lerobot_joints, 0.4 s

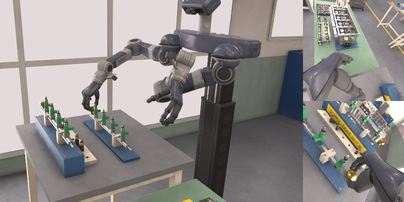R joints 76 91 -106 98 85 -37 5, 495 -330 97, 0 -1 -100, 94 33 -1, 29, tips 15 25 124, 24 69 125, 6 68 125, -10 40 59, -21 40 53. L joints -46 67 56 124 -62 -97 49, 475 268 273, 66 -31 -68, -6 -93 36, 96, tips 15 12 123, 21 -106 124, 4 -106 125, -13 -107 122, -28 -104 102. Torso joints 637. Base. Camera 1065 1145 647, -52 -80 -31, -85 53 4
{"right_j1.pos": 76.3, "right_j2.pos": 90.9, "right_j3.pos": -106.0, "right_j4.pos": 98.4, "right_j5.pos": 84.9, "right_j6.pos": -37.4, "right_j7.pos": 5.0, "right_grip.pos": 30, "right_thumb_x.pos": 14.9, "right_thumb_y.pos": 24.9, "right_thumb_z.pos": 124.2, "right_index_x.pos": 23.6, "right_index_y.pos": 68.9, "right_index_z.pos": 125.1, "right_middle_x.pos": 5.7, "right_middle_y.pos": 68.4, "right_middle_z.pos": 125.0, "right_ring_x.pos": -9.5, "right_ring_y.pos": 40.3, "right_ring_z.pos": 58.7, "right_little_x.pos": -21.0, "right_little_y.pos": 39.7, "right_little_z.pos": 53.3, "left_j1.pos": -45.8, "left_j2.pos": 67.1, "left_j3.pos": 55.6, "left_j4.pos": 123.8, "left_j5.pos": -62.0, "left_j6.pos": -97.0, "left_j7.pos": 49.0, "left_grip.pos": 100, "left_thumb_x.pos": 15.0, "left_thumb_y.pos": 12.0, "left_thumb_z.pos": 123.1, "left_index_x.pos": 21.1, "left_index_y.pos": -105.7, "left_index_z.pos": 124.2, "left_middle_x.pos": 4.0, "left_middle_y.pos": -106.3, "left_middle_z.pos": 125.3, "left_ring_x.pos": -12.6, "left_ring_y.pos": -106.9, "left_ring_z.pos": 121.6, "left_little_x.pos": -28.1, "left_little_y.pos": -104.4, "left_little_z.pos": 102.2, "t1.pos": 637.2, "forward.pos": 0.0, "left.pos": 0.0, "turn_left.pos": 0.0}

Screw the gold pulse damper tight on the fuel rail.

{"right_j1.pos": 72.3, "right_j2.pos": 90.8, "right_j3.pos": -106.4, "right_j4.pos": 106.1, "right_j5.pos": 53.6, "right_j6.pos": -50.7, "right_j7.pos": 59.1, "right_grip.pos": 14, "right_thumb_x.pos": 16.1, "right_thumb_y.pos": 41.2, "right_thumb_z.pos": 119.8, "right_index_x.pos": 22.4, "right_index_y.pos": 60.2, "right_index_z.pos": 123.1, "right_middle_x.pos": 5.5, "right_middle_y.pos": 60.9, "right_middle_z.pos": 122.8, "right_ring_x.pos": -10.5, "right_ring_y.pos": 42.1, "right_ring_z.pos": 56.2, "right_little_x.pos": -20.9, "right_little_y.pos": 40.5, "right_little_z.pos": 52.0, "left_j1.pos": -45.7, "left_j2.pos": 67.3, "left_j3.pos": 55.4, "left_j4.pos": 123.8, "left_j5.pos": -62.2, "left_j6.pos": -97.1, "left_j7.pos": 48.9, "left_grip.pos": 100, "left_thumb_x.pos": 15.0, "left_thumb_y.pos": 12.0, "left_thumb_z.pos": 123.1, "left_index_x.pos": 21.1, "left_index_y.pos": -105.7, "left_index_z.pos": 124.2, "left_middle_x.pos": 4.0, "left_middle_y.pos": -106.3, "left_middle_z.pos": 125.3, "left_ring_x.pos": -12.6, "left_ring_y.pos": -106.9, "left_ring_z.pos": 121.6, "left_little_x.pos": -28.1, "left_little_y.pos": -104.4, "left_little_z.pos": 102.2, "t1.pos": 636.2, "forward.pos": 0.0, "left.pos": 0.1, "turn_left.pos": 0.0}
